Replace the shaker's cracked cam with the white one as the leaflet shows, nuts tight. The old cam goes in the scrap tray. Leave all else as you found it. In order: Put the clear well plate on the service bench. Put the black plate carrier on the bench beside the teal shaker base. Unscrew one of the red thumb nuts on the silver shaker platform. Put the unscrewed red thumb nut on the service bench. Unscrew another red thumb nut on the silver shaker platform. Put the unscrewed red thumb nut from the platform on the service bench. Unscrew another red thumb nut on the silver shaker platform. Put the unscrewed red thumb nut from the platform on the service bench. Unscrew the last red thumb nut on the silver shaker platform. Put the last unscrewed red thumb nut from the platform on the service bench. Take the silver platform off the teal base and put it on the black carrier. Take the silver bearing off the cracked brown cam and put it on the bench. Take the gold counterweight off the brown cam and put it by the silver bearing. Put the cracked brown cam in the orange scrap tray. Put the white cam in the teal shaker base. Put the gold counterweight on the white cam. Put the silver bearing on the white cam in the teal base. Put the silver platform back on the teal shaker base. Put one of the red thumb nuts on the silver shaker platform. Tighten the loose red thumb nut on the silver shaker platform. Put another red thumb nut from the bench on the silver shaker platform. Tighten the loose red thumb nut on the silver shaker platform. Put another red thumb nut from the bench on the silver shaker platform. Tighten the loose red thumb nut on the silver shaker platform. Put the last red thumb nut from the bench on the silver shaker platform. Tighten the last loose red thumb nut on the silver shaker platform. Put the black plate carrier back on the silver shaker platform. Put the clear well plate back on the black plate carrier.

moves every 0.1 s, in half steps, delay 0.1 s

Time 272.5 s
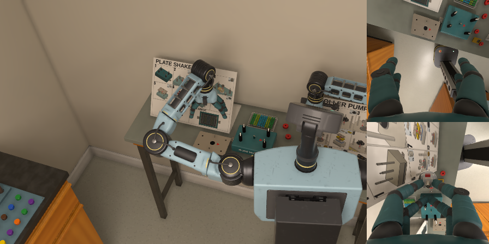C548 R587848550500600500460500408013t519486631i519514631m481506628r481494628e654799511 L484819546499600500599501488111t519566631i519434631m481434631r481566631e440799494

hold
hold
hold
B500503500
B502510500
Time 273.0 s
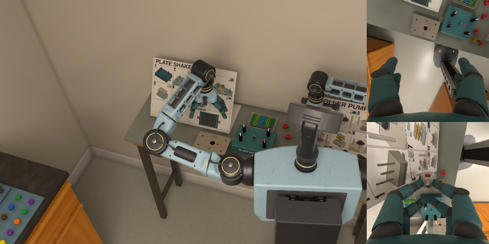C548 R588848550500600500460500408013t519486631i519514631m481506628r481494628e654799510 L484819546499600500599501488111t519566631i519434631m481434631r481566631e440799494

B504521500
B506533500
B508543500
B510551501
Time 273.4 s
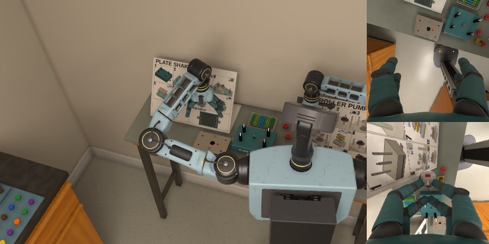C548 R582848552499600500460499408013t519486631i519514631m481506628r481494628e646799513 L478819548498600500599502488111t519566631i519434631m481434631r481566631e432799496

B510556501
B510559501
B511559500
B511557500
